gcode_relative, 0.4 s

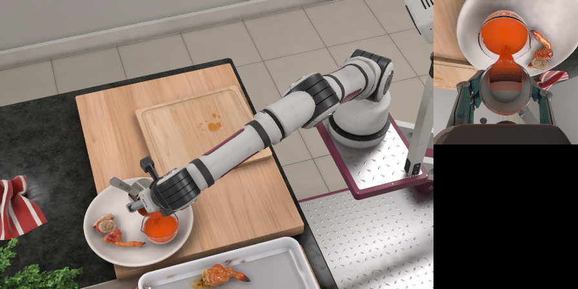R 920 206 140, 19 -60 -78, 95 31 0, 77. Camera 1022 1238 1445, -17 -65 -74, -96 28 -3

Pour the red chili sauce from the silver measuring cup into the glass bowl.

G91 G1 X-0.7 Y5.2 Z0.6 A-7.4 B-2.4 C0.2 S60.1
